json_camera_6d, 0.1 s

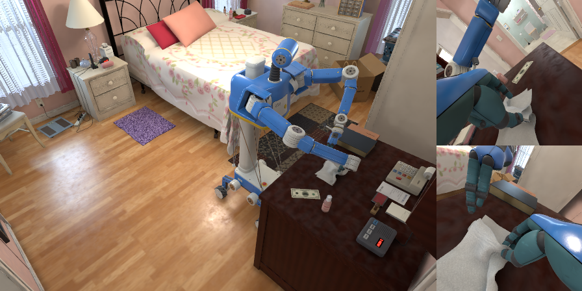R 716 144 1705, -18 58 79, 70 -48 52, 0, tips 14 41 122, 21 55 124, 4 57 124. L 668 53 1759, -11 92 37, 44 -29 85, 23, tips 15 -20 124, 15 -73 126, 6 -43 74. Base. Camera 2121, -2 -75 -66
{"right": {"position": [0.716, 0.144, 1.705], "rotation": [-0.688, -0.650, 0.322, 0.702, -0.485, 0.522], "gripper": 0.000, "thumb": [0.014, 0.041, 0.122], "index": [0.021, 0.055, 0.124], "middle": [0.004, 0.057, 0.124]}, "left": {"position": [0.668, 0.053, 1.759], "rotation": [-0.890, -0.259, 0.376, 0.443, -0.289, 0.849], "gripper": 0.023, "thumb": [0.015, -0.020, 0.124], "index": [0.015, -0.073, 0.126], "middle": [0.006, -0.043, 0.074]}, "base": [0.000, 0.000, 0.000]}

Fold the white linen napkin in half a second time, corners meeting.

{"right": {"position": [0.716, 0.145, 1.705], "rotation": [-0.688, -0.650, 0.321, 0.702, -0.485, 0.521], "gripper": 0.000, "thumb": [0.016, 0.050, 0.119], "index": [0.020, 0.049, 0.121], "middle": [0.004, 0.054, 0.123]}, "left": {"position": [0.677, 0.053, 1.766], "rotation": [-0.807, -0.301, 0.508, 0.581, -0.257, 0.772], "gripper": 0.023, "thumb": [0.015, -0.020, 0.124], "index": [0.015, -0.073, 0.126], "middle": [0.006, -0.043, 0.074]}, "base": [0.000, 0.000, 0.000]}
